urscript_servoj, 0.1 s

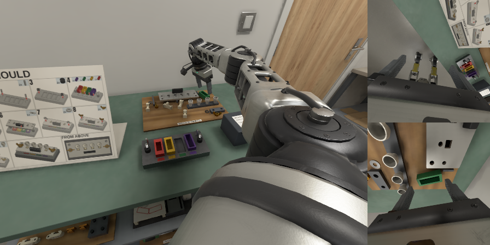R joints 87 65 -86 37 -108 89 -94, 414 -689 64, -13 -26 -96, 91 -41 -1, 79. L joints 129 15 -102 76 -53 99 -120, 435 41 305, 0 0 -100, 0 -100 0, 110. Torso joints 381. Base. Head -53 40. Camera 91 -68 404, 46 -62 -64, -80 -60 0
servoj([1.5125, 1.1272, -1.5011, 0.6386, -1.8898, 1.5535, -1.6328]) # right
rq_move(71) # right
servoj([2.2572, 0.2552, -1.7726, 1.3214, -0.9273, 1.7227, -2.0918]) # left
rq_move(0) # left
set_torso([0.381])
set_base([0.000, 0.000, 0.0000])
set_head([-0.9320, 0.6939])

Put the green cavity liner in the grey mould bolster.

servoj([1.4932, 1.1003, -1.5021, 0.5853, -1.8901, 1.5129, -1.6537]) # right
set_base([0.000, 0.000, -0.0003])
